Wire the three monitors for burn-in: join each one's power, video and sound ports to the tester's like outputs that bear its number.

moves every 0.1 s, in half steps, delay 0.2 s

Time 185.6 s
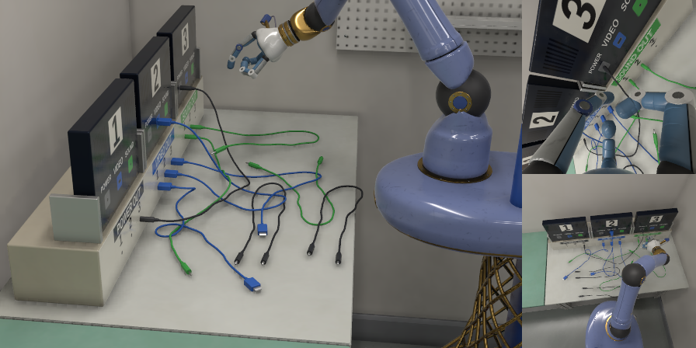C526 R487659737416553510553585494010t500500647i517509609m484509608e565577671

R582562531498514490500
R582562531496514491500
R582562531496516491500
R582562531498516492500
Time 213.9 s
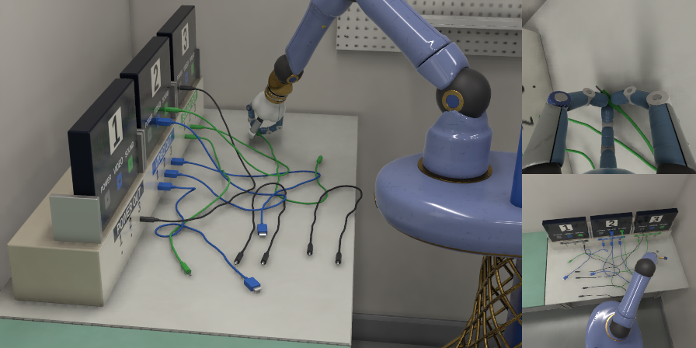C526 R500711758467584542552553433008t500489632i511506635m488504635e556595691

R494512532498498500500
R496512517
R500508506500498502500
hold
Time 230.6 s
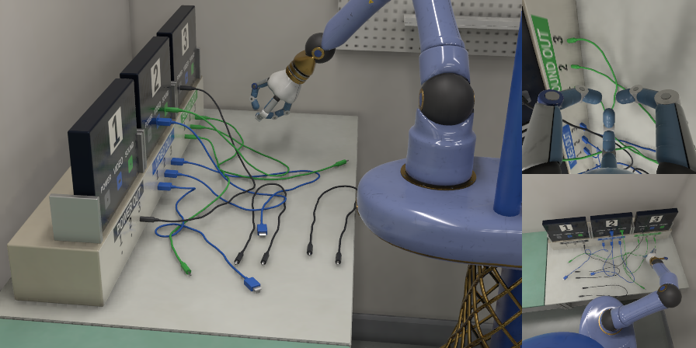C526 R504693740444580522555556438024t500480632i517510633m483510632e590585699

R538504464490532484500
R538504464490532486500
R538504464492534485500
R536504464494534485500
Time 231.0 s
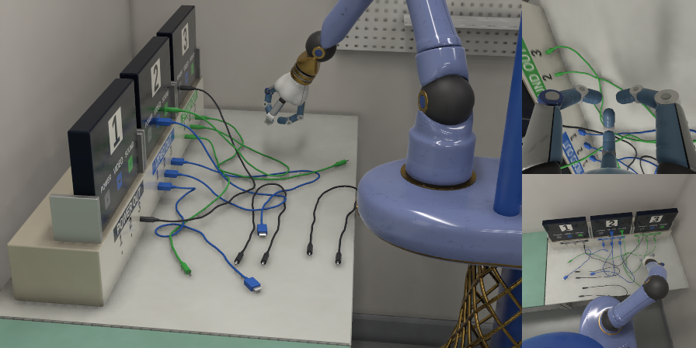C526 R512694734457586527545547424024t500480632i517510633m483510632e583578689

R534504465495534487500
R536504464497536486500
R538504462499536486500
R536504462499534488500
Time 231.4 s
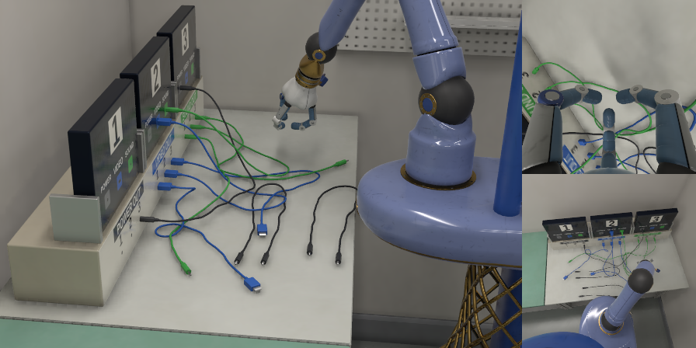C526 R520695727471590532528540412024t500480632i517510633m483510632e574572675

R536506464501534487500
R539506466503536487500
R538506464503536489500
R540506463506534490500
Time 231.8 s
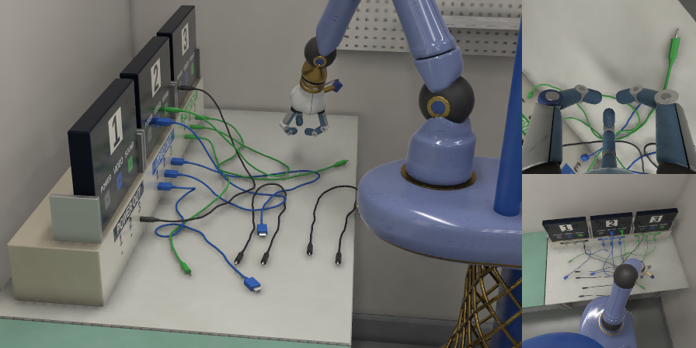C526 R529695719488592537507538408024t500480632i517510633m483510632e567570662

R541506465508534490500
R539506466508536490500e479506464
R541510467508536490500
R540514469510534491500
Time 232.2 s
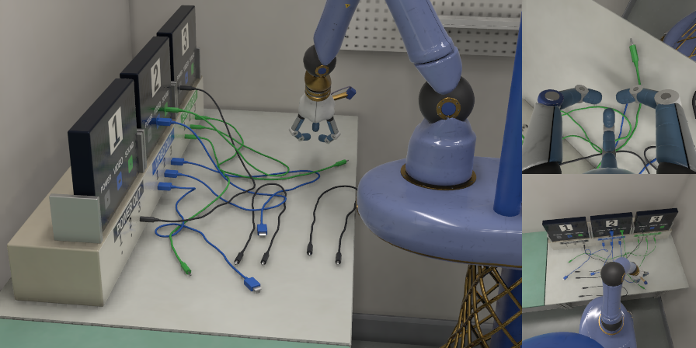C526 R539696711505590543482543411024t500480632i517510633m483510632e561571649

R535522475513532493500
R527526485513528493500
R519530495509520494500
R513528501503512497500
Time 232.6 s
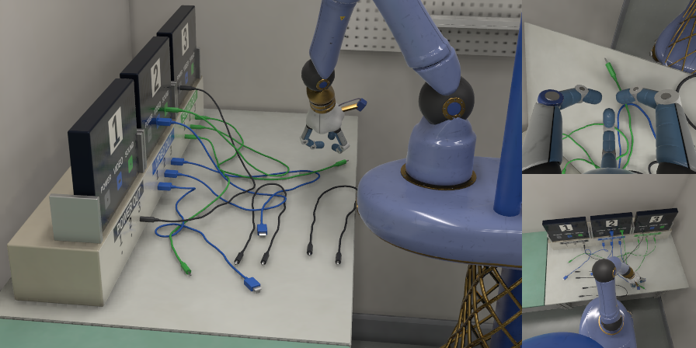C526 R547701706520586547465551422024t500480632i517510633m483510632e552575641

R507516502502506500500
hold
hold
R500500500
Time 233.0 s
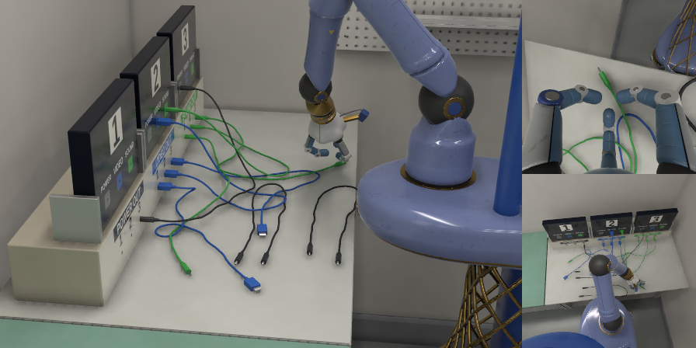C526 R549704706524584548461554425024t500480632i517510633m483510632e546579640

R500502502
R507512513
R513522528
R517532537498498499500
